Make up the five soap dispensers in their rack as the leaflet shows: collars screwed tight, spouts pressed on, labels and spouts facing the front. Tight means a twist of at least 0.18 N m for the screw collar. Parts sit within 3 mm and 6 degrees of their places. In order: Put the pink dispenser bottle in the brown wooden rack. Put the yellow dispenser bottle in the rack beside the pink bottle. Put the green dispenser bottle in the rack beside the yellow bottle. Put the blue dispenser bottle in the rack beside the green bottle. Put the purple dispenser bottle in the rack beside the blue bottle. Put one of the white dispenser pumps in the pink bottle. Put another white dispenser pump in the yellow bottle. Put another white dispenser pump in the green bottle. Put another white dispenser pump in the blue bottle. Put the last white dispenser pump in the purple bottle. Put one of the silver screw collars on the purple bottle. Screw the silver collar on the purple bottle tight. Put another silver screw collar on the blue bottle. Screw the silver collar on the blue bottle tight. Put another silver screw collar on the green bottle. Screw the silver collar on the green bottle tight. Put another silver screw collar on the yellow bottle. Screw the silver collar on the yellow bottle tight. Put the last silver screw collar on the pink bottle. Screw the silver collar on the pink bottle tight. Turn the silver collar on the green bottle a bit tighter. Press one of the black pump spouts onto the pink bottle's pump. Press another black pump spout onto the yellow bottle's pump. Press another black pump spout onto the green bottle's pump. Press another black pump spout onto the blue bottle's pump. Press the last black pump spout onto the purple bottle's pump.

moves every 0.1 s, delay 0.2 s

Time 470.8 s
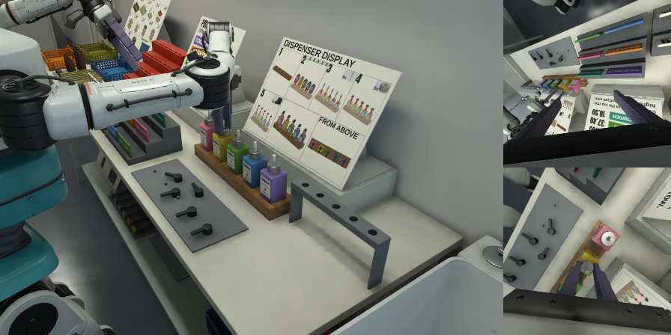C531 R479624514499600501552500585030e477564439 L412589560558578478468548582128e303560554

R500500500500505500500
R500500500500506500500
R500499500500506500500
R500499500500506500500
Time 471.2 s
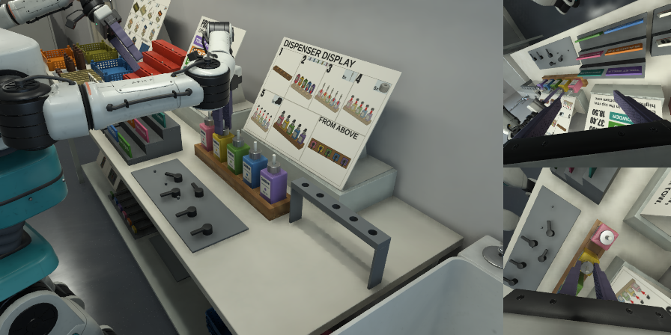C531 R479624514499600501557500582029e477564439 L412589560558578478468548582128e303560554

R500500500500498500500
R500500500500497500500
hold
hold
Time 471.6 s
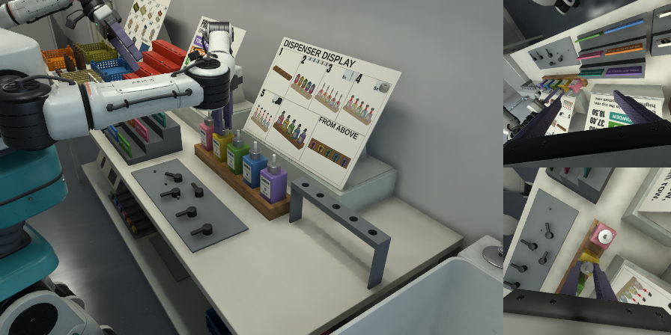C531 R479624514499600501557500582029e477564439 L412589560558578478468548582128e303560554

hold
R500500500500501500500
R500500500500502500500
hold
hold
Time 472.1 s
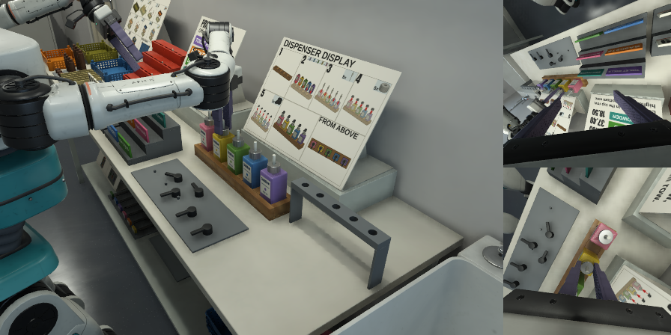C531 R479624514499600501559500581029e477564439 L412589560558578478468548582128e303560554

R500500500500501500500
hold
R500500500500501500500
hold
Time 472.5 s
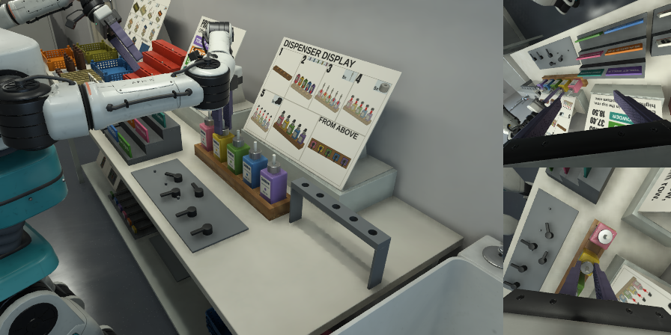C531 R479624514499600501560500580029e477564439 L412589560558578478468548582128e303560554

hold
R500500500500501500515
hold
hold
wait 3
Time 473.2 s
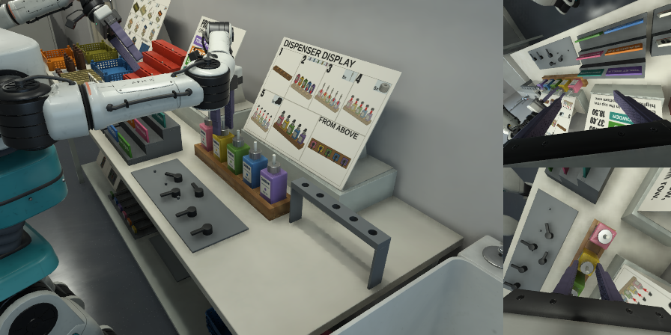C531 R479624514499600501560500580044e477564439 L412589560558578478468548582128e303560554

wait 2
R500493500
R500485500
R498475499
R495470496500499500503
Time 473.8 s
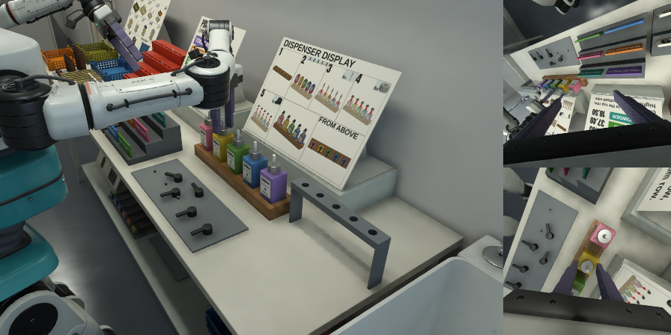C531 R479621514499600501560500580044e477562439 L412589560558578478468548582128e303560554

R484480488500497500500
R473495481500496500496
R469506478500495499500
R468511478499495500500
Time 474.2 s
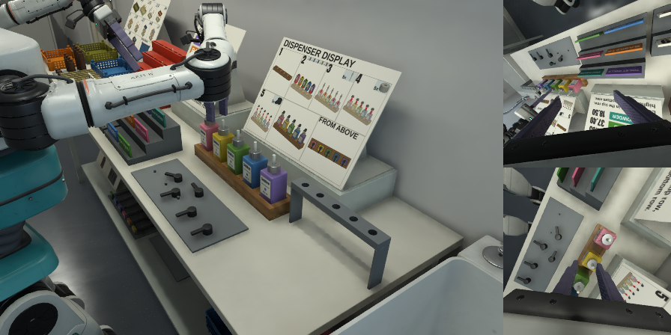C531 R472612509500600501557499582045e479559435 L412589560558578477468548582128e303560554

R469518480499495501500
R472524482499495501500
R476529483499496500500
R478530485500496500500
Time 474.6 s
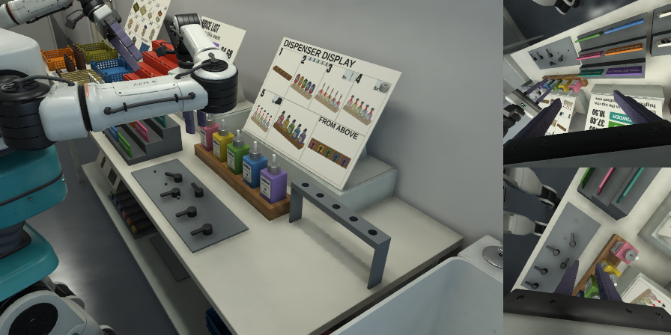C531 R459620500500600501551499586040e482564430 L412589560558578477468548582128e303560554

R478531487500495501500
R480532488500496501500
R487532491500497501500
R494530495500497500500
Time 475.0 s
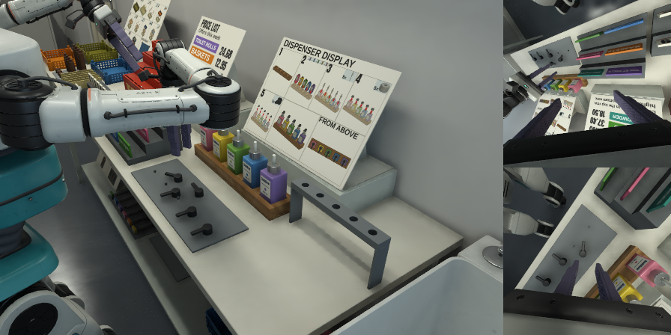C531 R448636493500600501545499590040e483571427 L412589560558578477468548582128e303560554

R498523498
R499515500
R500508500
R500502500
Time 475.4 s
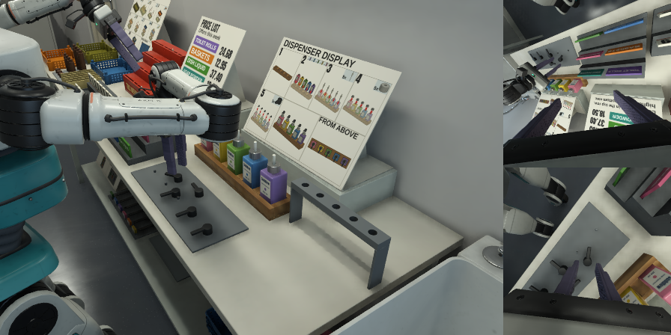C531 R447644493500600501543499590040e482576426 L412589560558578478468548582128e303560554

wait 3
R500500500
R500502500500499500500
R500505500500499501503
R499506500
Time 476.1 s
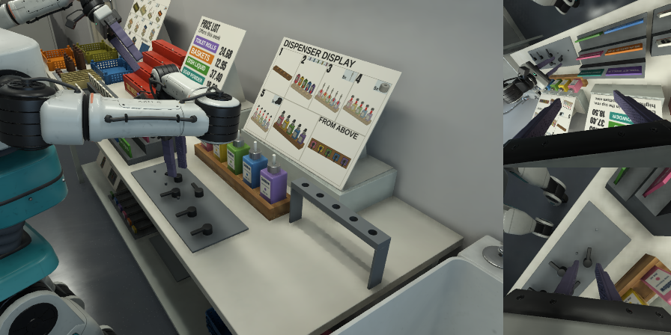C531 R447645493500600501542499591040e482576426 L412589560558578478468548582128e303560554

R499506500
R499505500500499500497
R500505500
R500506500
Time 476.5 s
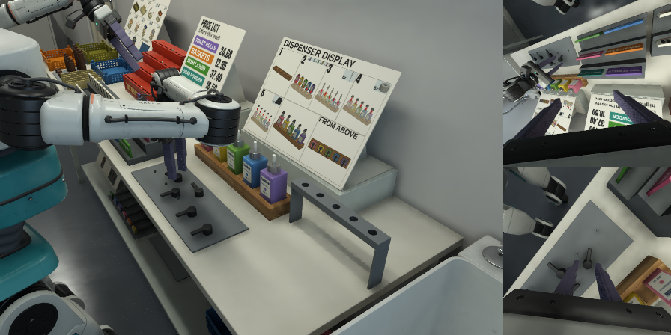C531 R447648493499600501541499591043e482577426 L412589560558578478468548582128e303560554

R500506500
R500505501
R500505501500499500500
R500505500
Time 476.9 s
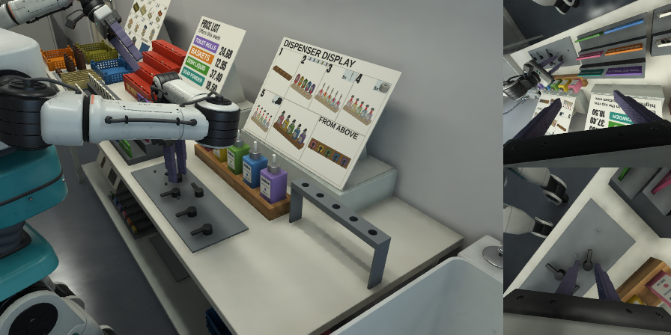C531 R447650493499600501541499591037e482578426 L412589560558578478468548582128e303560554

R500503500
hold
hold
R499500500500500500463
